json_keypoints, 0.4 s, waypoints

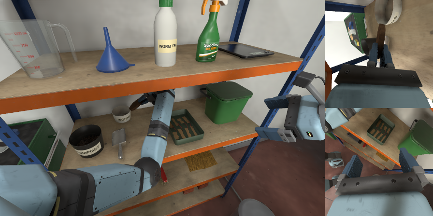R 544 -85 333, 34 75 -57, 91 -12 39, 94. L 645 428 180, -30 75 -59, 21 -54 -81, 11. Camera 145 41 578, 72 38 -58, 46 -89 0
{"right": {"points": [504.0, -174.9, 400.8, 492.2, -78.0, 310.8, 596.4, -91.1, 355.1]}, "left": {"points": [681.6, 337.7, 249.7, 648.7, 419.6, 167.0, 642.1, 436.4, 192.0]}}

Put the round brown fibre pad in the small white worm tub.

{"right": {"points": [503.9, -174.6, 400.9, 492.1, -77.7, 310.8, 596.3, -90.8, 355.1]}, "left": {"points": [646.9, 477.9, 244.4, 640.2, 547.2, 146.1, 638.6, 562.8, 159.3]}}
